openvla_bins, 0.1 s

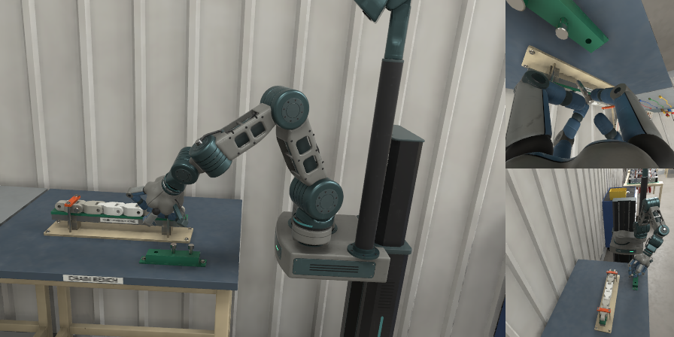R -295 129 1212, -53 52 67, -83 -49 -27, 26, tips 0 -22 128, 16 0 157, 0 23 128, -15 0 157. Base. Camera 636, 6 -95 -29

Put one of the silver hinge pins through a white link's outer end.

124 126 132 143 119 109 41 128 128 128 128 128 128 128 128 128 128 128 128 128 128 128
